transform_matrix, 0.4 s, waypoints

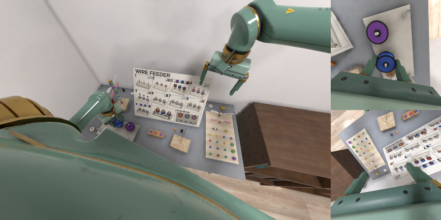R 475 -8 324, 0 0 -100, 0 100 0, 110. L 237 411 56, 0 0 -100, -96 29 0, 49. Base. Head 27 57. Camera 104 32 640, 48 24 -84, 45 -89 0
right matrix: -1.000 0.000 -0.001 0.475 0.000 1.000 -0.001 -0.008 0.001 -0.001 -1.000 0.324; gripper: 0.110
left matrix: -0.290 -0.957 -0.004 0.237 -0.957 0.290 -0.004 0.411 0.005 0.003 -1.000 0.056; gripper: 0.049
base: 0.000 0.000 0.000
head: 0.465 0.999

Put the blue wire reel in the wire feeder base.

right matrix: -1.000 0.000 0.000 0.475 0.000 1.000 0.000 -0.009 0.000 0.000 -1.000 0.324
left matrix: -0.290 -0.957 0.000 0.238 -0.957 0.290 0.000 0.410 0.000 0.000 -1.000 0.037; gripper: 0.063
